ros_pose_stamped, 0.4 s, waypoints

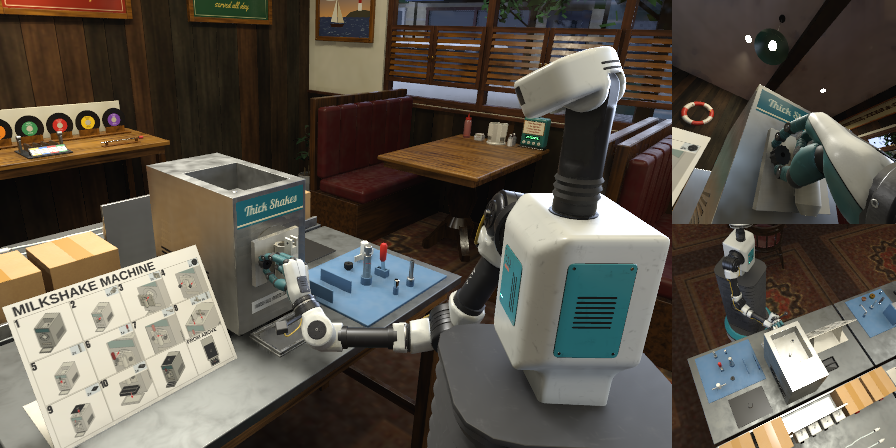R 543 -391 214, 77 -64 0, -16 -20 97, 10, tips 9 28 125, 31 60 125, 6 45 69, -10 42 62, -22 41 56. Base. Camera 346 708 759, 2 -93 -36, -100 -4 3
pose: {position: {x: 0.5431, y: -0.3906, z: 0.2144}, orientation: {x: 0.675, y: 0.215, z: 0.378, w: 0.596}}
gripper: {position: 0.0100}
thumb: {thumb_x: 0.0095, thumb_y: 0.0278, thumb_z: 0.1247}
index: {index_x: 0.0306, index_y: 0.0604, index_z: 0.1255}
middle: {middle_x: 0.0064, middle_y: 0.0451, middle_z: 0.0693}
ring: {ring_x: -0.0098, ring_y: 0.0416, ring_z: 0.0624}
little: {little_x: -0.0220, little_y: 0.0410, little_z: 0.0562}
base: {forward: 0.0000, left: 0.0000, turn_left: 0.000}

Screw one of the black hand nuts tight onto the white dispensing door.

pose: {position: {x: 0.5434, y: -0.3908, z: 0.2146}, orientation: {x: 0.675, y: 0.214, z: 0.379, w: 0.596}}
gripper: {position: 0.0000}
thumb: {thumb_x: 0.0249, thumb_y: 0.0460, thumb_z: 0.1177}
index: {index_x: 0.0191, index_y: 0.0456, index_z: 0.1189}
middle: {middle_x: 0.0064, middle_y: 0.0451, middle_z: 0.0694}
ring: {ring_x: -0.0098, ring_y: 0.0416, ring_z: 0.0620}
little: {little_x: -0.0218, little_y: 0.0410, little_z: 0.0563}
base: {forward: 0.0001, left: 0.0000, turn_left: 0.000}
